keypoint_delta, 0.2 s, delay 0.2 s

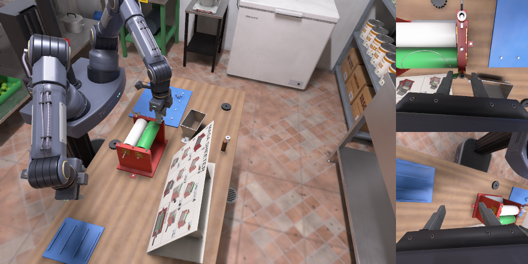R -306 728 427, -3 91 42, -7 -42 90, 72. L -91 769 782, 0 100 0, 32 0 95, 39. Base. Camera 933, 6 73 68, 100 -8 0

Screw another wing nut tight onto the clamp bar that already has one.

R500500500 L499501501524500467476500533 B500500500
